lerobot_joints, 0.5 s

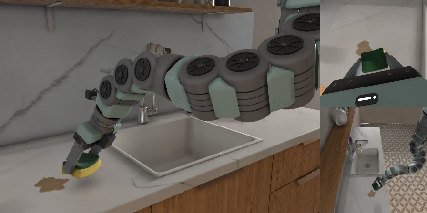R joints -25 -1 -29 28 -47 -22 -21, 524 317 244, 52 25 -82, 43 -91 0, 76. Torso joints 479. Base. Camera -183 552 569, 79 -56 -24, -58 -81 -1
{"j1.pos": -24.7, "j2.pos": -1.2, "j3.pos": -29.4, "j4.pos": 27.9, "j5.pos": -47.2, "j6.pos": -21.6, "j7.pos": -20.9, "grip.pos": 69, "t1.pos": 479.1, "forward.pos": 0.0, "left.pos": 0.0, "turn_left.pos": 0.0}

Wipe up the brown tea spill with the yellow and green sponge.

{"j1.pos": -24.8, "j2.pos": -1.2, "j3.pos": -29.4, "j4.pos": 28.0, "j5.pos": -47.1, "j6.pos": -21.6, "j7.pos": -21.1, "grip.pos": 68, "t1.pos": 479.1, "forward.pos": 7.7, "left.pos": 46.2, "turn_left.pos": -0.1}
